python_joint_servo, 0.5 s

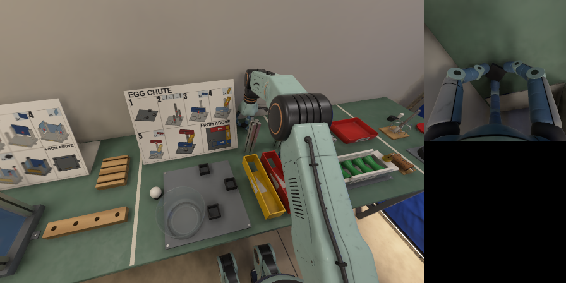R joints 9 45 53 3 69 -141, 634 -97 15, 3 2 -100, -66 75 -1, 29, tips 0 -20 146, 22 12 146, -19 10 145. Torso joints 145. Base. Head -12 48. Camera 61 194 574, 65 -14 -74, -21 -98 0
arm.servo_j([0.160, 0.787, 0.927, 0.057, 1.204, -2.466])
arm.gripper.move(0.029)
arm.move_thumb(0.000, -0.020, 0.146)
arm.move_index(0.022, 0.012, 0.146)
arm.move_middle(-0.019, 0.010, 0.145)
torso.move(0.145)
base.move(0.000, 0.000, 0.000)
head.move(-0.208, 0.838)

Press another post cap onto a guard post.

arm.gripper.move(0.011)
arm.move_thumb(0.000, -0.012, 0.142)
arm.move_index(0.008, 0.005, 0.140)
arm.move_middle(-0.007, 0.005, 0.141)
head.move(-0.205, 0.838)
